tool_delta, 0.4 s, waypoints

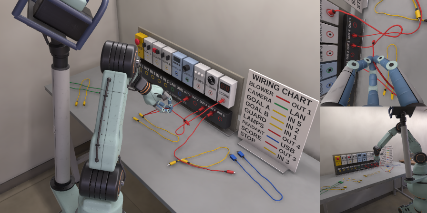R 32 879 1194, 62 77 15, -74 64 -18, 0, tips 0 -8 148, 7 2 149, -7 2 148. Base. Camera 1044, 0 59 81, 100 1 0

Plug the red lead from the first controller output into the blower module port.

R521559461499515517506t500514492i481490488m517492490
